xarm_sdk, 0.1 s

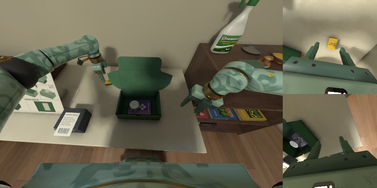R 371 -232 909, 2 21 -98, -38 -90 -20, 60. L 626 255 869, -1 1 -100, 98 19 -1, 68. Base. Head 0 54. Camera 159 0 1314, 58 0 -81, 0 -100 0
right.set_servo_cartesian([371.1, -231.8, 908.6, -168.3, 3.3, -22.1])
right.set_gripper_position(466)
left.set_servo_cartesian([625.8, 255.2, 869.2, -179.7, -0.4, 101.2])
left.set_gripper_position(527)
base.move(0.0, 0.0, 0.0)
head.move(0.1, 54.3)

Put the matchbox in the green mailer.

right.set_servo_cartesian([370.6, -231.7, 908.7, -168.3, 3.4, -22.1])
left.set_servo_cartesian([639.1, 242.6, 837.8, -180.2, -0.1, 102.9])
base.move(0.1, 0.1, 0.0)
head.move(0.3, 54.3)
